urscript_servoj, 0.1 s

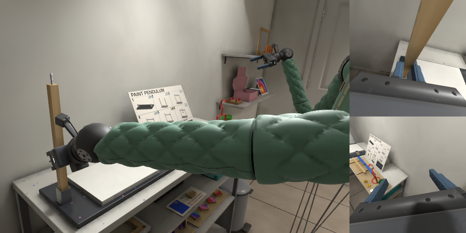R joints 9 41 41 132 -100 85 -30, 573 -515 409, 84 43 -34, 54 -76 36, 110. L joints 72 76 -84 78 -69 19 -26, 903 740 155, 85 -17 -51, -19 -98 0, 19. Torso joints 734. Base. Camera 379 1115 465, 41 -87 -28, -90 -44 6
servoj([0.1564, 0.7096, 0.7109, 2.3122, -1.7435, 1.4870, -0.5247]) # right
rq_move(0) # right
servoj([1.2489, 1.3231, -1.4610, 1.3674, -1.2096, 0.3401, -0.4528]) # left
rq_move(210) # left
set_torso([0.734])
set_base([0.000, 0.000, 0.0000])

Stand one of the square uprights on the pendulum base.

servoj([1.2397, 1.3209, -1.4589, 1.3648, -1.2030, 0.3347, -0.4617]) # left
rq_move(234) # left
set_base([0.000, 0.000, 0.0004])
